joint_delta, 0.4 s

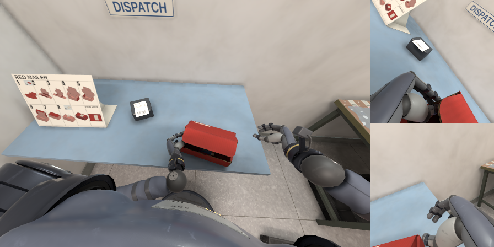R joints 7 74 -31 142 13 -54 124, 448 -215 1002, 39 61 -69, 84 -54 1, 29, tips 15 25 125, 24 68 125, 6 69 125, -10 40 66, -21 39 60. L joints -6 23 -59 125 -63 -84 164, 406 97 919, 90 -35 -26, -32 -93 17, 0, tips 14 -37 124, 24 -50 126, 6 -53 125, -10 -43 56, -22 -42 51. Torso joints 738. Base. Camera 120 17 1439, 56 14 -82, 24 -97 0

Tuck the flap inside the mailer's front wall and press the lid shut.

R725416447480737337240500t500500500m500500500r500500500l500500500 L501500500499502501499501t501489497i498505498m500504499r500501500l500500500 B500500500
